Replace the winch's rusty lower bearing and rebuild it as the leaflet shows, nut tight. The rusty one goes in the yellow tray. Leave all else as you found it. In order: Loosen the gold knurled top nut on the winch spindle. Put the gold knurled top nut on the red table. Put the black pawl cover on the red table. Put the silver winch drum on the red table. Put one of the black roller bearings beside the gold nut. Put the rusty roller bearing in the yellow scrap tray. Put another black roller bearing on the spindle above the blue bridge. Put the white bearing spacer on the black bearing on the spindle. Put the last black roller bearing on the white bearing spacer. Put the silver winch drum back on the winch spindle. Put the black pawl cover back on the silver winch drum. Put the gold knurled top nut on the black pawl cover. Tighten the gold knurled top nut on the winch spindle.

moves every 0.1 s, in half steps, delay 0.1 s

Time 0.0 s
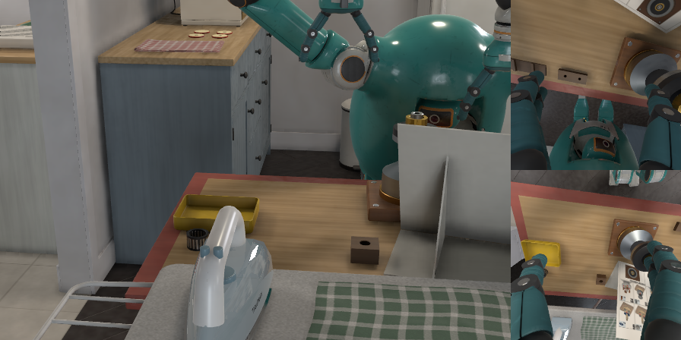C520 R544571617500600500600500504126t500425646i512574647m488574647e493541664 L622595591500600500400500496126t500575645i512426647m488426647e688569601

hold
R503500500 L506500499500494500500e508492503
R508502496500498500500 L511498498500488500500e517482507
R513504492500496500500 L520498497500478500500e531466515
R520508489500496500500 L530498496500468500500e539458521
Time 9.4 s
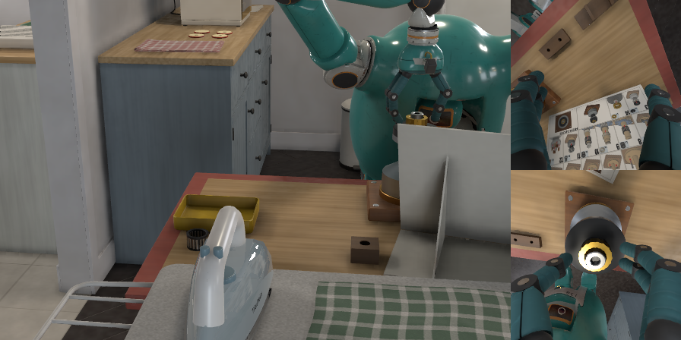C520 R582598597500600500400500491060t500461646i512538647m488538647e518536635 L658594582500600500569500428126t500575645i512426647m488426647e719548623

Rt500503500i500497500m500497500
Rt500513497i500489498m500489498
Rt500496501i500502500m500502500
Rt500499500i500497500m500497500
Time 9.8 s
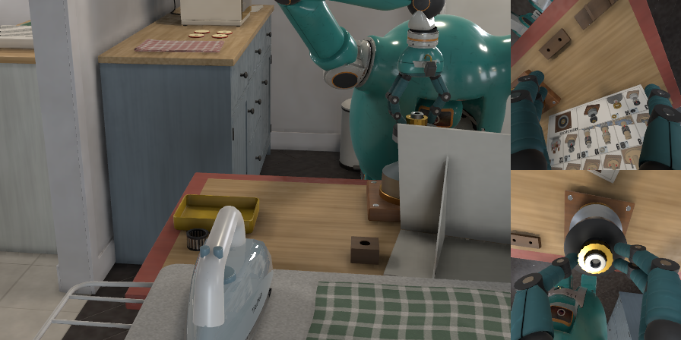C520 R582599597500600500400500491042t500471644i512529646m488529646e518536635 L658594582500600500569500428126t500575645i512426647m488426647e719548623

Rt500498501i500496501m500496501
Ri500496500m500496500
Rt500499500i500495500m500495500
Ri500495500m500495500
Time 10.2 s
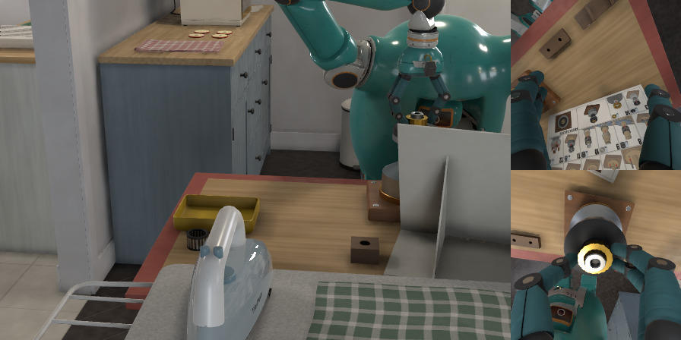C520 R582599597500600500400500491042t500468645i512527646m488527646e518536635 L658594582500600500569500428126t500575645i512426647m488426647e719548623

hold
Rt500501500i500499500m500501500
Rt500508499i500495499m500495499
Rt500518495i500488496m500488496
Rt500524492i500481494m500481494
Ri500481493
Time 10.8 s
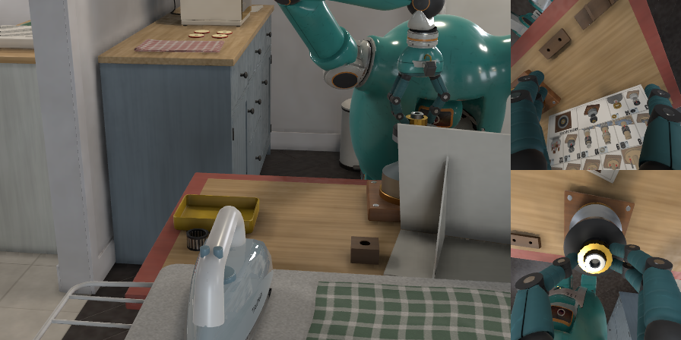C520 R582599597500600500400500491036t500471645i512524646m488524646e518536635 L658594582500600500569500428126t500575645i512426647m488426647e719548623

Rt500524492i500479493m500480493
Rt500525491m500480493
Ri500479493
Rt500526491i500478493m500479493
Rt500526490i500478492
R500500500500494500500t500527490i500477492m500478492
R500500500500486500500
R500498500500476500500
R500498500500470500500
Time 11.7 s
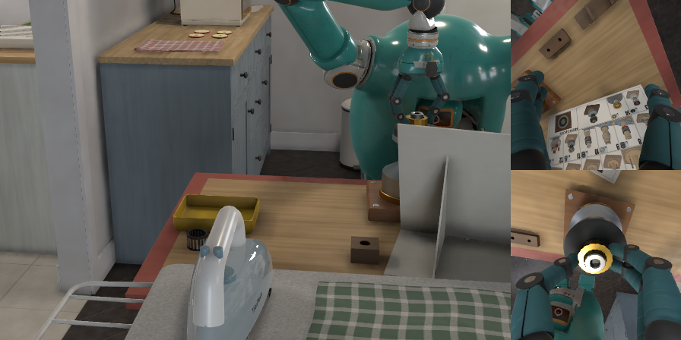C520 R582599597500600500401500487034t500472645i512524646m488523646e518536635 L658594582500600500569500428126t500575645i512426647m488426647e719548623

R500500500500468500500
R500500500498466499500
R500500500498466499500
R500500500500466500500
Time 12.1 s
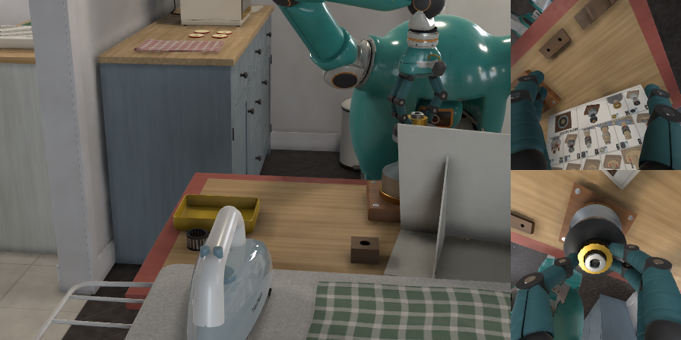C520 R582599597500600500407500464034t500472645i512524646m488523646e517537635 L658594582500600500569500428126t500575645i512426647m488426647e719548623

R500500500500468500500
R500500500500468500500
R500500500500468500500e496510492
R500500500500468500500
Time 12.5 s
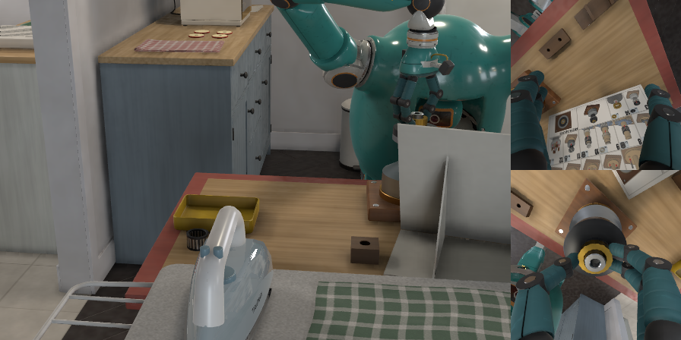C520 R582599597500600500419500442034t500472645i512524646m488523646e517538634 L658594582500600500569500428126t500575645i512426647m488426647e719548623

R500500500500466500500
R500500500500466500500
R500500500500468500500
R500498500500468500500
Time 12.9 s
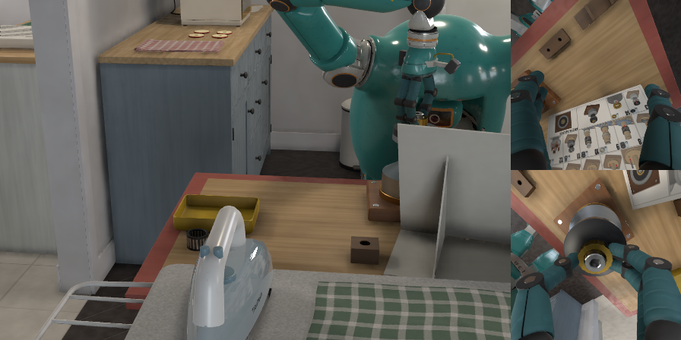C520 R582599597500600500436500423034t500472645i512524646m488523646e516539633 L658594582500600500569500428126t500575645i512426647m488426647e719548623

R502498501500474500500
R502498501500482500500
R502498501500490500500
hold
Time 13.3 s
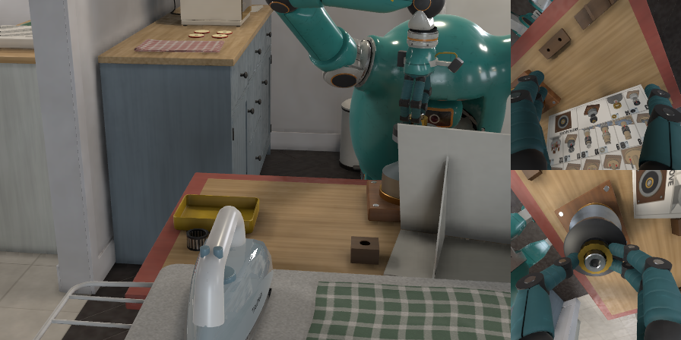C520 R582599597500600500452500412034t500472645i512524646m488523646e516540633 L658594582500600500569500428126t500575645i512426647m488426647e719548623

hold
R500498503500480500500
R500498503500458500500
R500498503500434500500e497514490
